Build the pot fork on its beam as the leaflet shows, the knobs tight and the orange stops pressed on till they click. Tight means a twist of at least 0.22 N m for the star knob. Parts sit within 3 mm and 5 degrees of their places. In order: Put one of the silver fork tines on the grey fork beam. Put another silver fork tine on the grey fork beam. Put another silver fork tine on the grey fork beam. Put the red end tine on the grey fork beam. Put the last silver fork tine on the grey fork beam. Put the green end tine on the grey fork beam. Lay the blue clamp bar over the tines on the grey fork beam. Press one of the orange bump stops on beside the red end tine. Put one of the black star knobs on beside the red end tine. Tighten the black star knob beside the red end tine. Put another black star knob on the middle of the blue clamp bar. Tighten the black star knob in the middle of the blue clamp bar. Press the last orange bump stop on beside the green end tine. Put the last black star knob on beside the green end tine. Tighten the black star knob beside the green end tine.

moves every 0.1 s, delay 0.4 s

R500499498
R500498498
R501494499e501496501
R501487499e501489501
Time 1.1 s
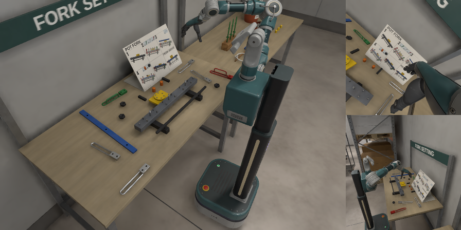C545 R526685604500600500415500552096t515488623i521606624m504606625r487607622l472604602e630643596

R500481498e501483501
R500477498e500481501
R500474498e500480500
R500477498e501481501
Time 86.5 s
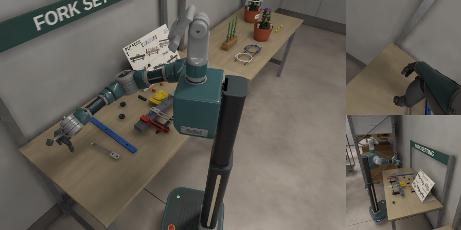C545 R371739444500600500421500561065t515507624i523587625m506587625r490540566l479539559e445683493

R521503555500519500500e512504536
R522503558500521500500e514503537
R523503558500521500500e516504535
R523503557500521499500e518505533
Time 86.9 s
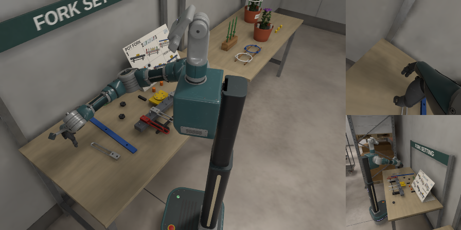C545 R375739455500600500430500572065t515507624i523587625m506587625r490540566l479539559e447684499

R522503557501521499500e518503530
R521503556501521499500e519502529
R522503557500522500500e520502528
R522502557500522500500e521501527
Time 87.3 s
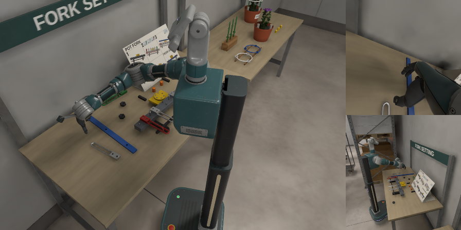C545 R384741480499600499455500589065t515507624i523587625m506587625r490540566l479539559e453686515

R521502558501521500500e521500525
R520503558501521499500e520500522
R520503557500521499500e521499521
R521503557500521500500e520498519
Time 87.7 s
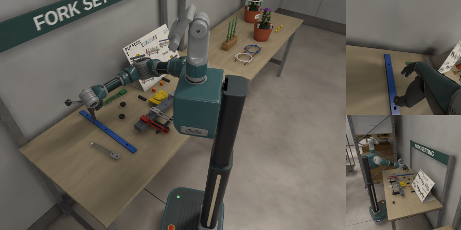C545 R393742505499600499485501599065t515507624i523587625m506587625r490540566l479539559e462687528

R522502557501521500500e520497518
R522503557501521500500e517497515
R522503557500522500500e515497513
R522504556500522500500e513498510
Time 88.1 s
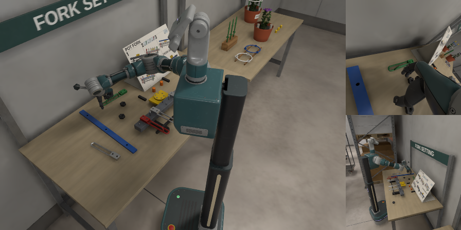C545 R401744530500600499516501599065t515507624i523587625m506587625r490540566l479539559e471687539

R521506552501520500500e509498507
R518508546501518500500e504498503
R513510533500515500500
R509510519500511500500
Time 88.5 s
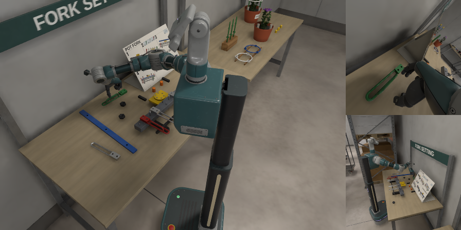C545 R410745555500600499546501589065t515507624i523587625m506587625r490540566l479539559e479686546

R504506507
hold
R501499499501500500500
hold
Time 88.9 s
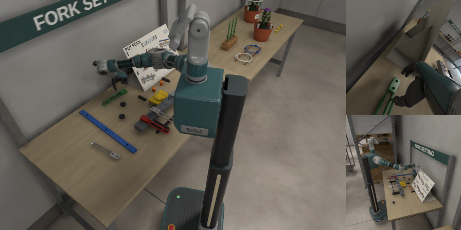C545 R417750573500600499567501574065t515507624i523587625m506587625r490540566l479539559e482685548

R501499498500499500500
R501495494500491500500
R501491489500482500500
R502490481500473500500
R503492473500466500500
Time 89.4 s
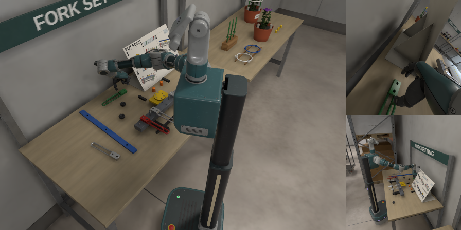C545 R417751574500600500569500573065t515507624i523587625m506587625r490540566l479539559e481686547

R503495467500462500500
R502498464500461500500e523493513
R502501463500460500500e521491512
R501501463500460500500
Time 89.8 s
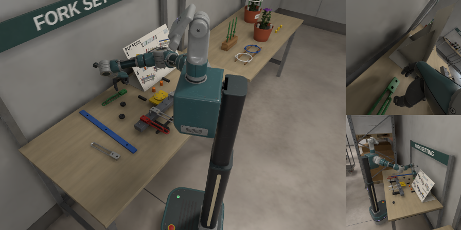C545 R417748570500600500550500587065t515507624i523587625m506587625r490540566l479539559e487685551

R502501463500461500500
R503501463499461500500
R503501463499461500500
R503501463500461500500
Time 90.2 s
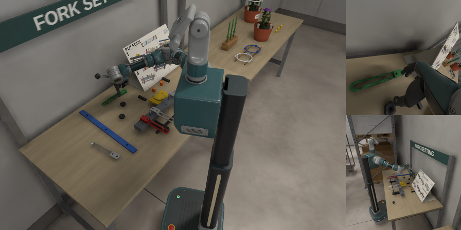C545 R418747556500600501494499600065t515507624i523587625m506587625r490540566l479539559e497682557

R503501462500461500500e513491506
R503501463499461500500e511490505
R502500463499461500500e509492504
R502501463499461500500e505495502
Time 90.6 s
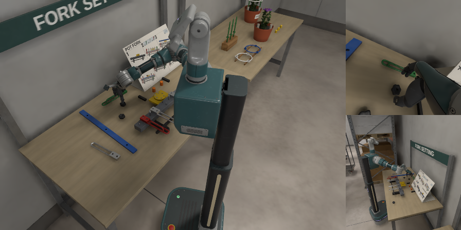C545 R419748540501600500440500580065t515507624i523587625m506587625r490540566l479539559e504680560

R501501463499461500500e501494502
R501501463499461500500
R501501464500461500500
R502501464500461500500
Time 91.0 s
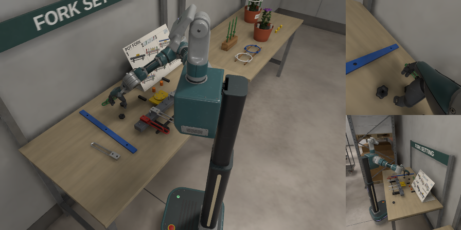C545 R420749525501600501406500534065t515507624i523587625m506587625r490540566l479539559e509677562

R502501463499461500500
R501501462499461500500
R501501463499461500500
R501500463500461500500
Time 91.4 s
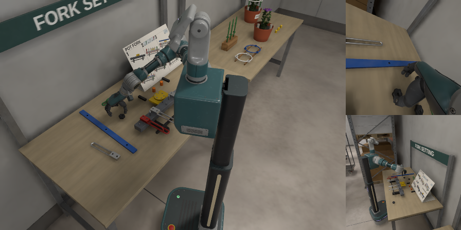C545 R420749509501600501403501477065t515507624i523587625m506587625r490540566l479539559e507675562

R502500462500461500500
R502500462500460499500
R502501463500460499500e464510478
R503501464499460500500e463508475
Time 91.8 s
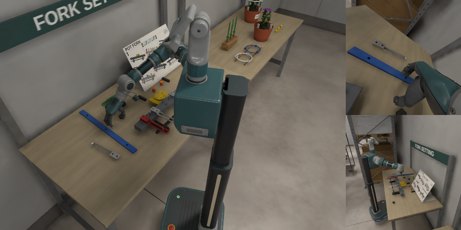C545 R421750494500600501431501428065t515507624i523587625m506587625r490540566l479539559e497674559

R503501464499461500500
R503501463500461500500
R503501462500461500500
R503501462500461500500
